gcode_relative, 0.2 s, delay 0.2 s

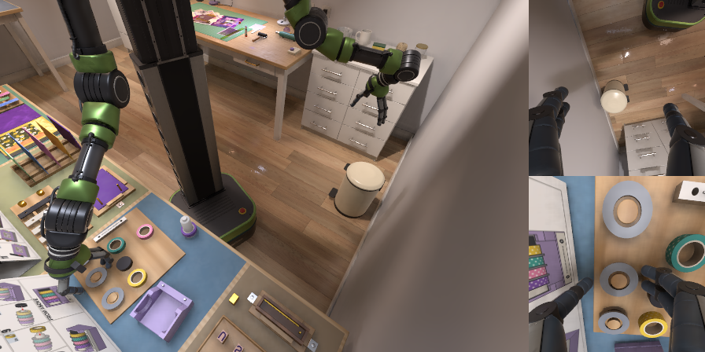R 420 -516 33, 0 0 -100, -44 90 0, 67, tips 0 -42 145, 12 41 146, -12 42 146. L 443 593 169, 0 0 -100, -100 0 0, 126, tips 0 75 145, 12 -74 147, -12 -74 147. Base. Camera 882 -278 761, -51 40 -76, 59 81 3

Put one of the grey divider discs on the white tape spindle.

G4 P0
